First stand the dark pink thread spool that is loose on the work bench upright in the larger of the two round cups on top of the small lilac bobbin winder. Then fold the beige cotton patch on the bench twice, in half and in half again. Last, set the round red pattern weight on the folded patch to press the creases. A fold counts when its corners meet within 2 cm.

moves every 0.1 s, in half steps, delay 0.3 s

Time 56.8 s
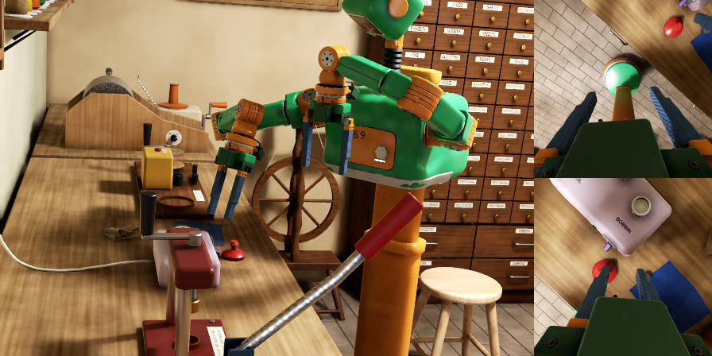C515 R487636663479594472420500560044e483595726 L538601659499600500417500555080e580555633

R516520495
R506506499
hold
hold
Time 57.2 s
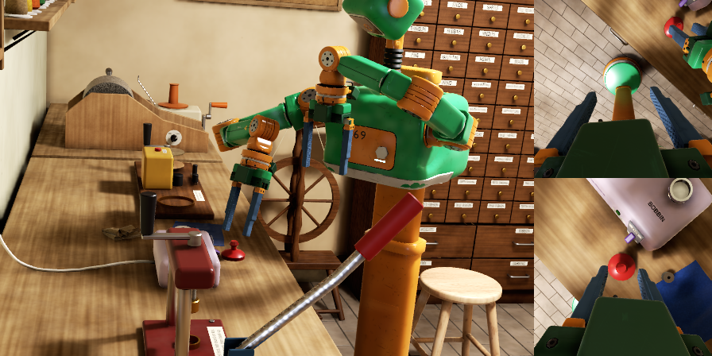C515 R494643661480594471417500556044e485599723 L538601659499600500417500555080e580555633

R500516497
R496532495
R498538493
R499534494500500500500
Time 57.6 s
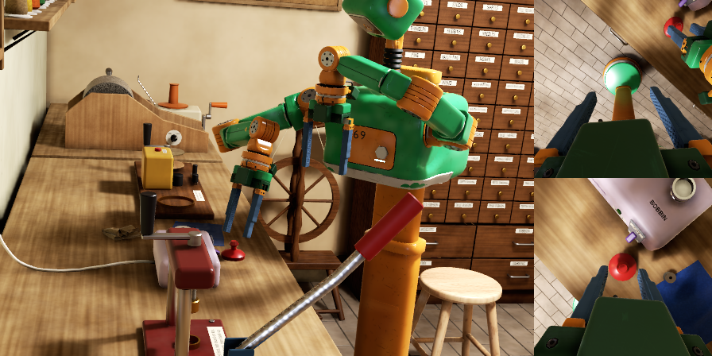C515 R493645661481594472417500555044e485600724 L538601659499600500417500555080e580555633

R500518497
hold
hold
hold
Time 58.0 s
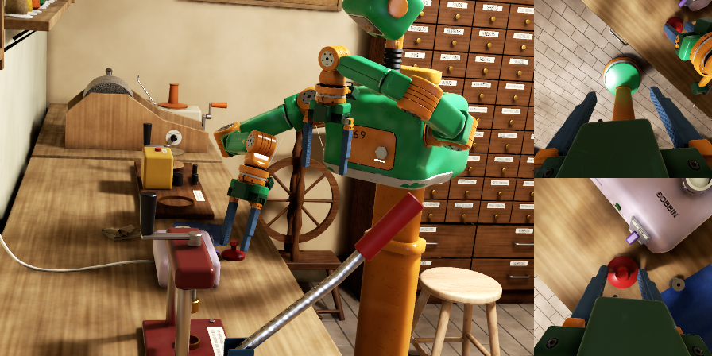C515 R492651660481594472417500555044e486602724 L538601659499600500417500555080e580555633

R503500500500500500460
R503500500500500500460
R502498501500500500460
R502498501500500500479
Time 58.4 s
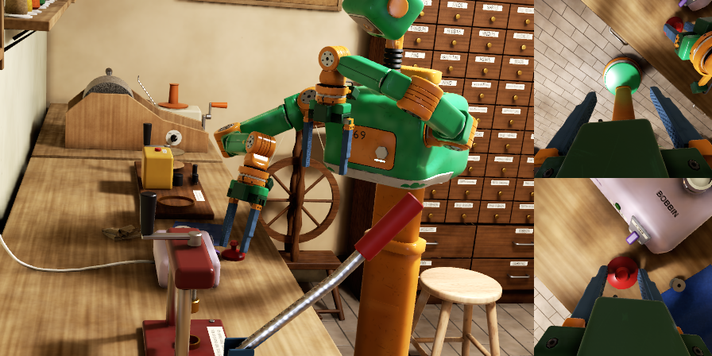C515 R492651660481594472417500555043e486602724 L538601659499600500417500555080e580555633

R503494502
R504464501
R500432503
R487418508499502502500
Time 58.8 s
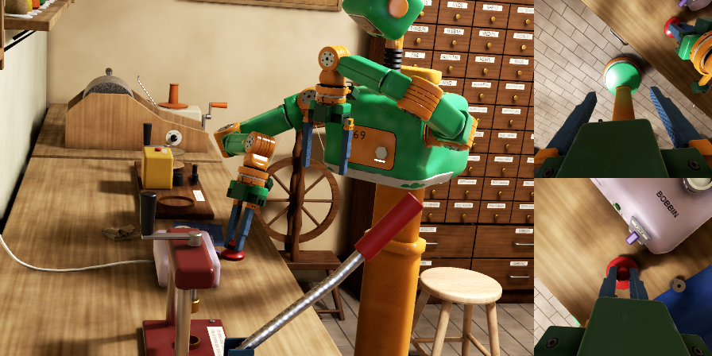C515 R492651660481594472417500555017e486602724 L538601659499600500417500555080e580555633

R466420515499506502500
R443440525500516500500
R422468533500526500500
R410488539500530503500
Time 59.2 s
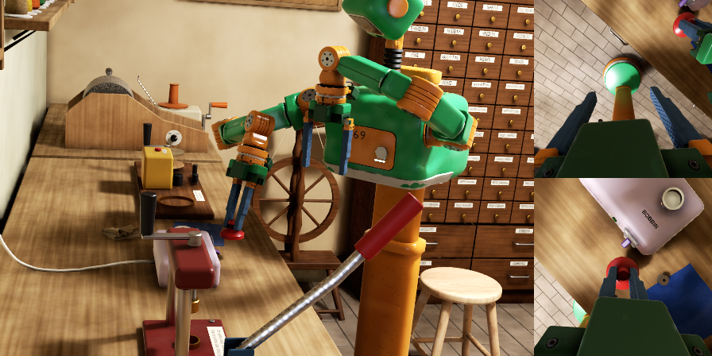C515 R489635662481594472418500557017e483596724 L538601659499600500417499555080e580555633

R406498541500530503500
R406502541500530503500
R406504541499530504500
R406504541499530504500
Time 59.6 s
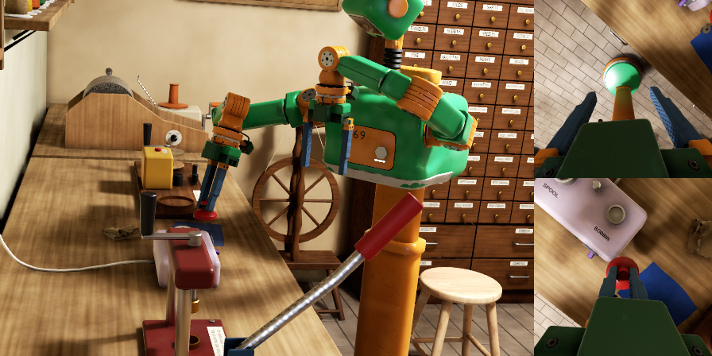C515 R470632669476594477431501572017e483590732 L537601659499600500417499555080e580555633

R405504543500528503500
R405504543499528502500
R410506539499528504500
R427516533499524504500
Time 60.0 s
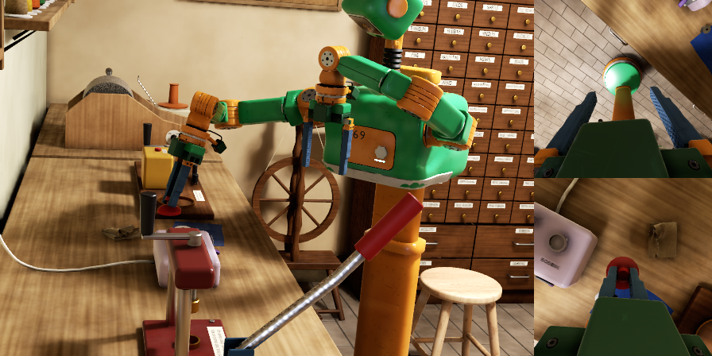C515 R449634678472594482448500585017e483588735 L538601659499600500417499555080e580555633

R445530526500520503500
R471538515
R490536507
R499522504
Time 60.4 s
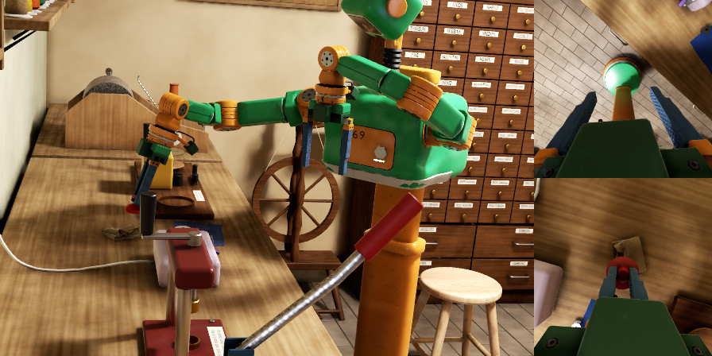C515 R432638685469594487463501593017e482590732 L538601659499600500417499555080e580555633

hold
R504498501
hold
R504500501
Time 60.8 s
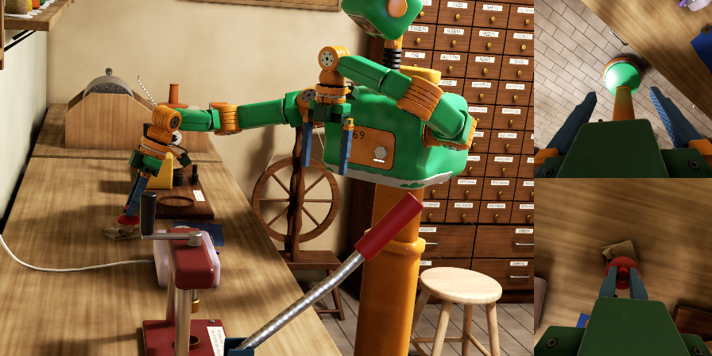C515 R430644686468594488464500593017e483591732 L538601659499600500417500555080e580555633

R504506501
R506512499
R507514498
R506510495
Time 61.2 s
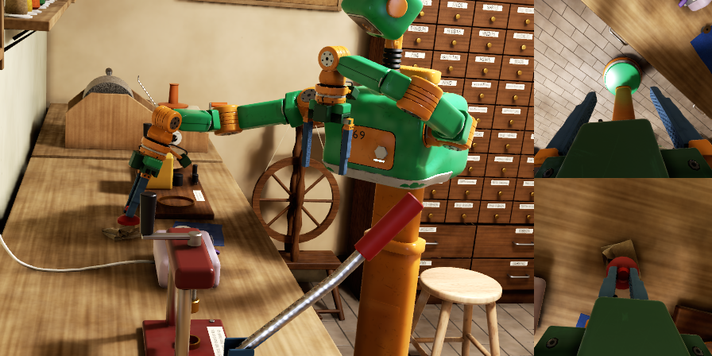C515 R430645686468594488464500593017e483592732 L538601659499600500417500555080e580555633

R506508495
R508508496
R508508496
R507506498
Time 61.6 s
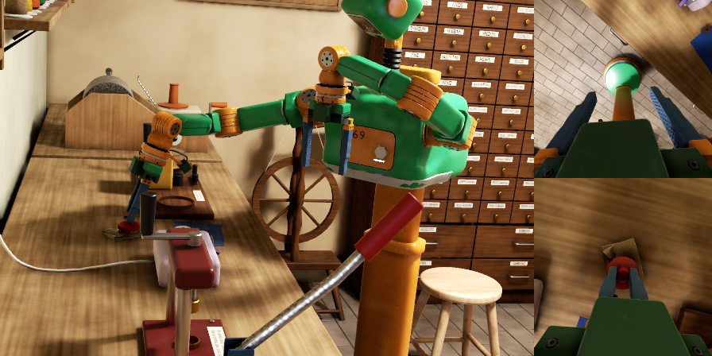C515 R431648685469594488464500593017e483593731 L538601659499600500417500555080e580555633

R506506499
R506504499
R504502501
hold
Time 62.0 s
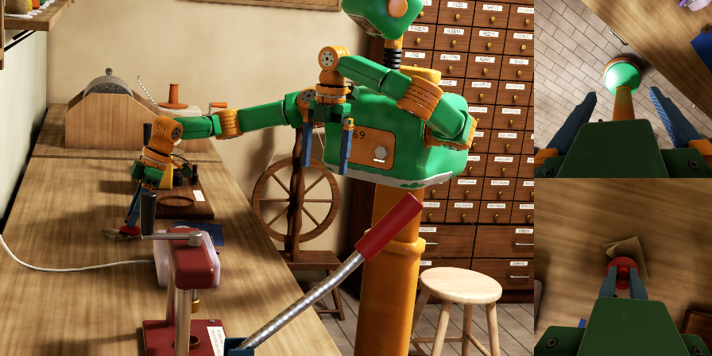C515 R431650684468594488464500593017e483594731 L538601659499600500417500555080e580555633

hold
hold
R503498500500502500527
hold
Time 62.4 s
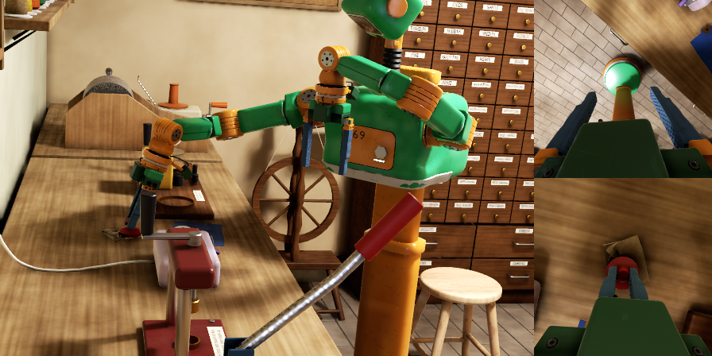C515 R431651684468594488464500593017e483594731 L538601659499600500417500555080e580555633

hold
hold
R506488502
R514462505
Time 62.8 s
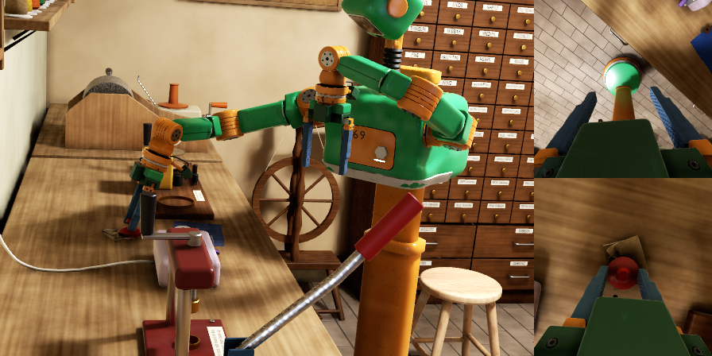C515 R431651684468594488465500594044e483594730 L538601659499600500417500555080e580555633

R521436509
R524420511502498501500
R526414509e496466515
R526410509
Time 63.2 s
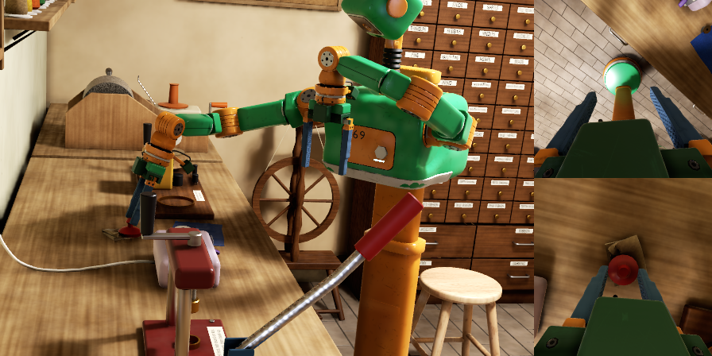C515 R433643684468594488465500594044e483591733 L538601659499600500417500555080e580555633

R526416509
R521432509
R514452505
R509478502
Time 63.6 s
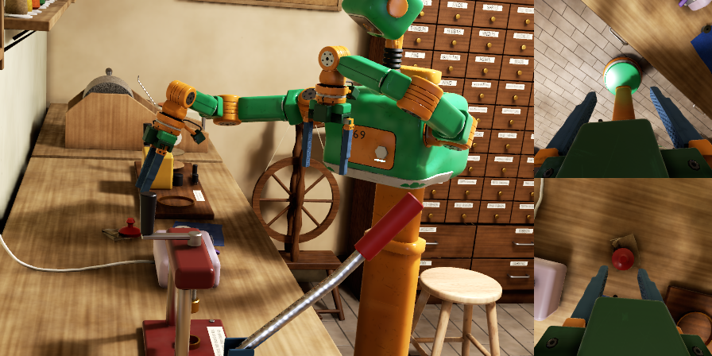C515 R438625686467594488465499594044e482585735 L538601659499600500417500555080e580555633

R504494501
hold
hold
hold
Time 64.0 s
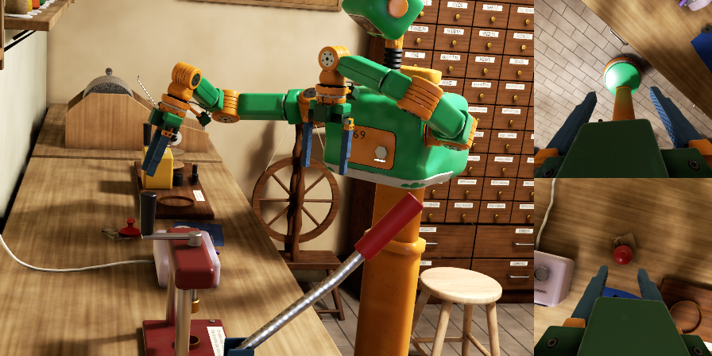C515 R439618687468594488465500594044e482583734 L538601659499600500417500555080e580555633

hold
hold
hold
hold
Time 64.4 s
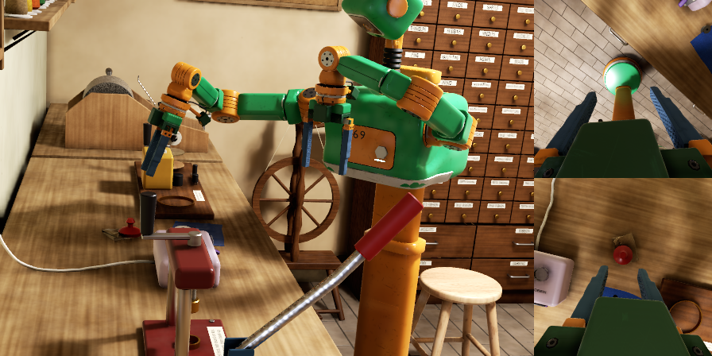C515 R439618687468594488465500594044e482583734 L538601659499600500417500555080e580555633

hold
hold
hold
hold
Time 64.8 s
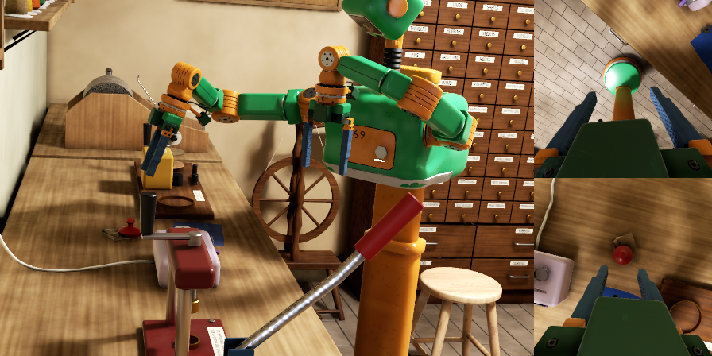C515 R439618687468594488465500594044e482583734 L538601659499600500417500555080e580555633

hold
hold
hold
hold
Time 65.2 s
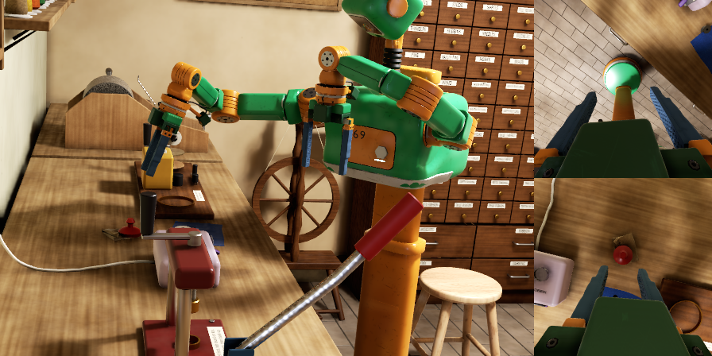C515 R439618687468594488465500594044e482583734 L538601659499600500417500555080e580555633

hold
hold
hold
hold
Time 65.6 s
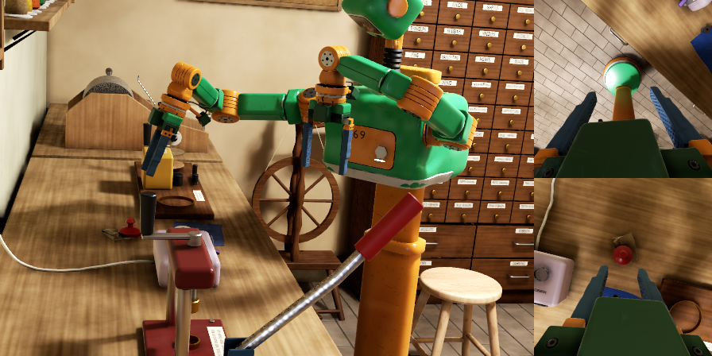C515 R439618687468594488465500594044e482583734 L538601659499600500417500555080e580555633

done
